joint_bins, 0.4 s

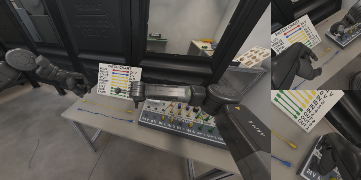R joints 92 18 -92 97 52 -88 90, 524 -13 947, -1 -1 -100, 99 -17 -1, 12, tips 17 28 106, 18 66 108, 6 44 74, -10 40 66, -21 39 60. L joints 88 67 -61 102 107 -76 12, 452 251 1102, -19 -28 -94, -85 53 1, 12, tips 15 -28 124, 15 -66 126, 7 -43 74, -10 -41 66, -21 -39 59. Torso joints 282. Base. Head 0 34. Camera 106 2 1386, 79 0 -61, 0 -100 0

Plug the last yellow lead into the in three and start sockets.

104 92 113 64 109 154 132 31 128 128 128 128 128 128 128 128 128 128 128 128 128 128 128 128 128 128 128 128 128 129 33 128 128 128 128 128 128 128 128 128 128 128 128 128 128 128 128 128 128 128 128 128
